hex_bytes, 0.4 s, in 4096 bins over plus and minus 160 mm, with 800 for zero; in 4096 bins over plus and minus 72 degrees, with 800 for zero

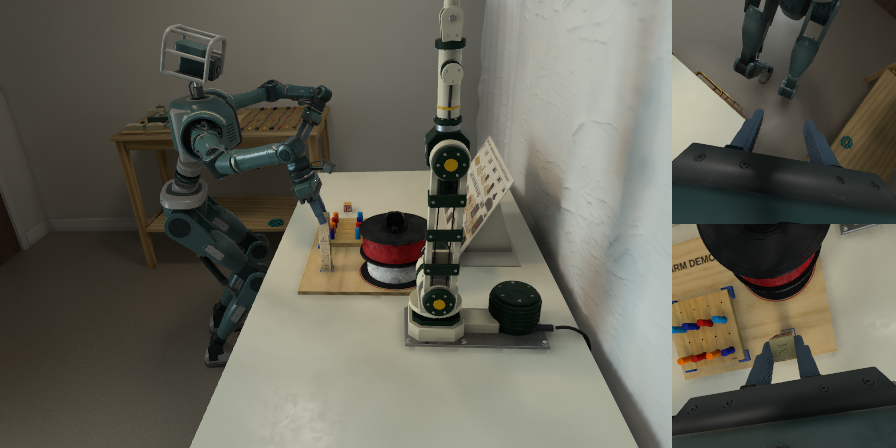R -75 605 1302, 34 94 -4, -11 0 -99, 28. L -193 633 2215, -52 82 -23, -40 0 91, 56. Base. Camera 786, -3 44 90, 100 6 0

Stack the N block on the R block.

7F57FA8087FE7FB7FF7CD8008008008008008007EA800800800
